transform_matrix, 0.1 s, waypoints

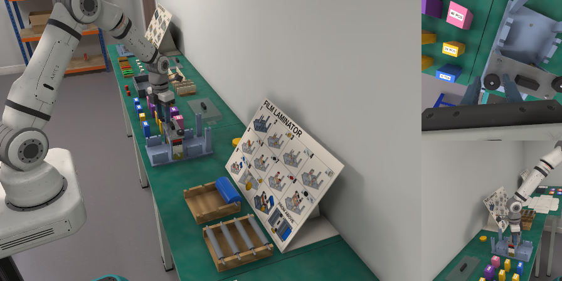R 529 268 129, 0 0 -100, 33 -95 0, 39. Base. Camera 205 -889 789, 35 76 -55, 90 -43 -3
matrix: 0.945 0.326 0.001 0.529 0.326 -0.945 0.001 0.268 0.001 -0.001 -1.000 0.129; gripper: 0.039
base: 0.000 0.000 0.000

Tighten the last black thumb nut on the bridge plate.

matrix: 0.943 0.334 0.001 0.528 0.334 -0.943 0.001 0.267 0.001 0.000 -1.000 0.129; gripper: 0.019
